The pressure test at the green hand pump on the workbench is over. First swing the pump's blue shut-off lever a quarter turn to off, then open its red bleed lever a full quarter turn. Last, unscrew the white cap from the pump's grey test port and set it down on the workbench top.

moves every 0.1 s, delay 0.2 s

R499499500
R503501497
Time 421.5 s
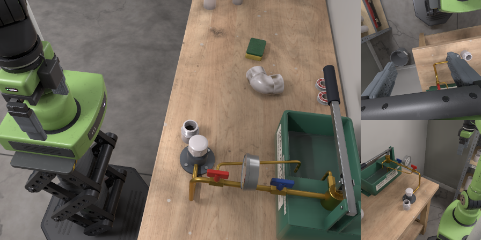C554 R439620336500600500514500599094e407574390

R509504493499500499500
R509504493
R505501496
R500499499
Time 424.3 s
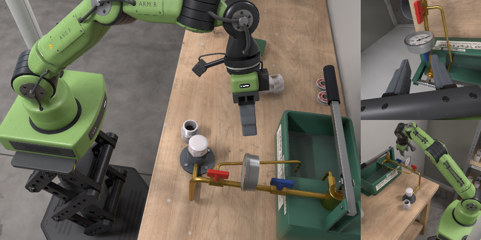C554 R537647346519588457513541590040e464600392

R517524485
R506514489
R500504493
hold
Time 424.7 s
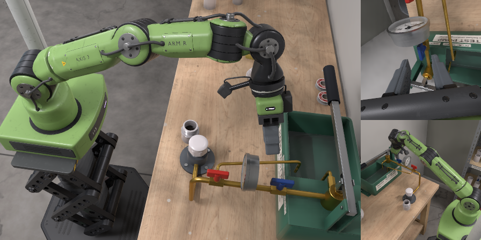C554 R549658342519588456513542590040e475616382

hold
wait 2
R498499500
R497498500
R496498500
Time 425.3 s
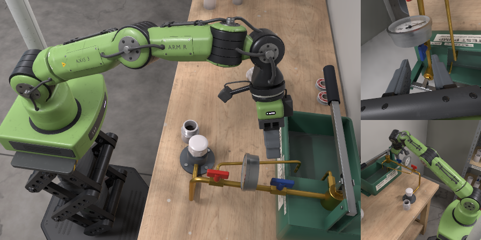C554 R549659341519588456513542590040e476618381

hold
hold
hold
R500506496
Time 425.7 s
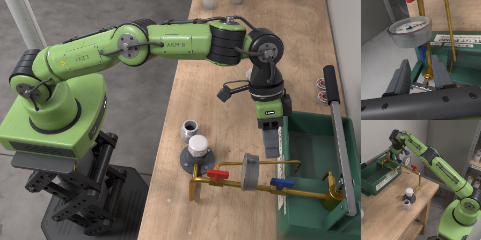C554 R548659341519588456513542590040e475617381

R502514492
R504522487
R506528485
R506530484
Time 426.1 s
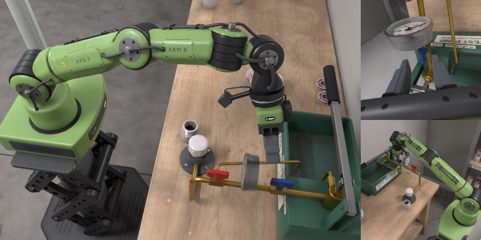C554 R549663339519588456513542590040e476618381

R505528485
R503520489
R501512494500500499494
R500504498
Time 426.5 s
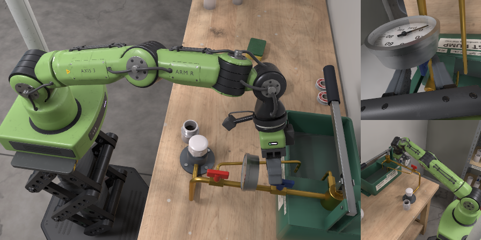C554 R552676333519588456513542590040e479627376

hold
hold
R498498500500500500494
hold
